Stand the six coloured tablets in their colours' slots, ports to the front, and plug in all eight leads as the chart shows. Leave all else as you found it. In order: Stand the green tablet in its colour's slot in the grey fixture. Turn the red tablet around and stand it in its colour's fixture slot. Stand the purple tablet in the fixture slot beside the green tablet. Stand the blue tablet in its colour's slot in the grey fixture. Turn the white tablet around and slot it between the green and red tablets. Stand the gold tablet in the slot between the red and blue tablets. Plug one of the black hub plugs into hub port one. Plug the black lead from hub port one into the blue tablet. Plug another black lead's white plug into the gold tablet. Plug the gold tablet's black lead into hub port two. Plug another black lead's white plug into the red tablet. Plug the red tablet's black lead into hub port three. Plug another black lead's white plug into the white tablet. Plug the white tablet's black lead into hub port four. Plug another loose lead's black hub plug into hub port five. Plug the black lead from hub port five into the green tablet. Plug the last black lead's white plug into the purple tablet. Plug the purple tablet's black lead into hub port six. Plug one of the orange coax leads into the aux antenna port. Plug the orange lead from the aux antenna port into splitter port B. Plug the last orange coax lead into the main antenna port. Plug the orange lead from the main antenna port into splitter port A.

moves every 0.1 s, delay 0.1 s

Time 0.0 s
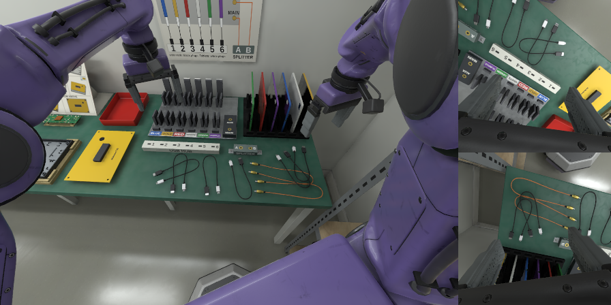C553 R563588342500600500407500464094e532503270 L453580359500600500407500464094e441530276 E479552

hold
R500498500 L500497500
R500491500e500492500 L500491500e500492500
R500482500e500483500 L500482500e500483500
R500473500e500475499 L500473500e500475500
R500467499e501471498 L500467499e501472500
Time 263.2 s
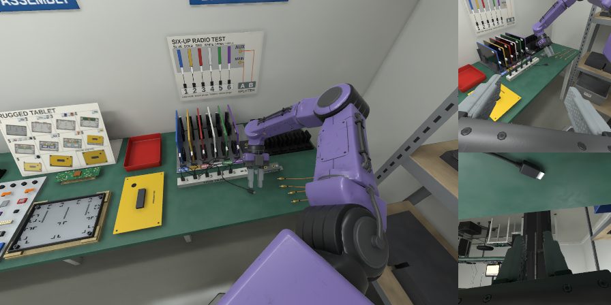C547 R527656352501572430598515516027e566559344 L406584259562529573572517432094e402590144 E458547

R497517511521463508500
R496518513521463508500
R495517515521463508500
R494517516521463508500
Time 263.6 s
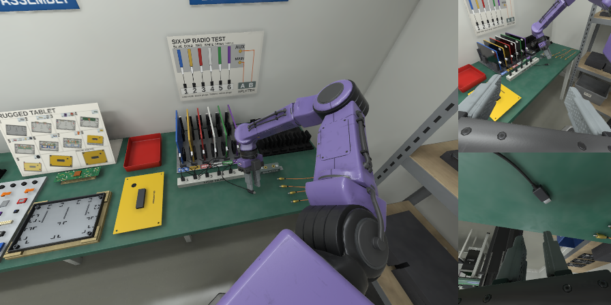C547 R526661356518586451582515556027e565557344 L406584259562529573572517432094e402590144 E458547

R494517517520464507500
R493516516519467507500e503499499
R494513512515474505500e502502500
R495509508510482504500
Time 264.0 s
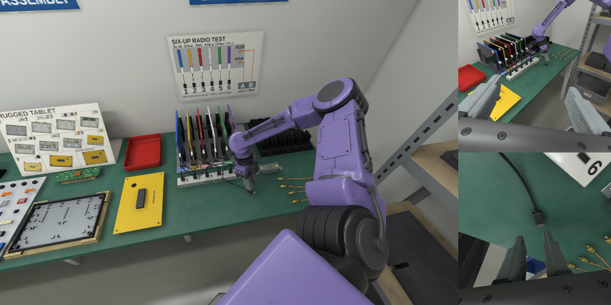C547 R524667361524595478554505584027e564556344 L406584259562529573572517433094e402590144 E458547

R497505505506490502500
hold
R500501501
hold
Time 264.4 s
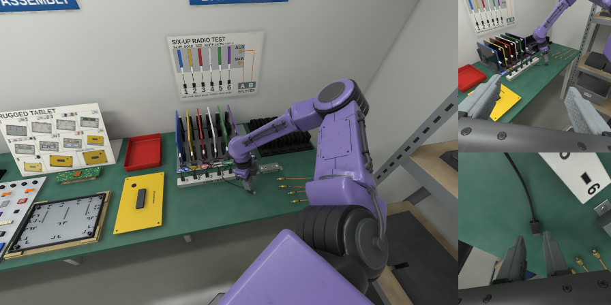C547 R523669362524596488543500590027e565557344 L406585259562529573572517433094e402590144 E458547

hold
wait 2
R502509500500502500500
R503518500500504501500
R503525500500504501500
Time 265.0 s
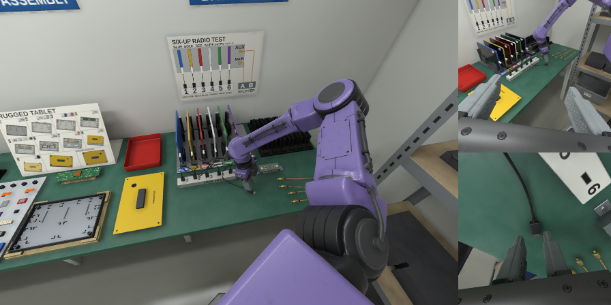C547 R523670362524596488544500590027e565557344 L406585259562529573572517433094e402590144 E458547

R502527501500504501500
R501524501
R500518501
R499511500
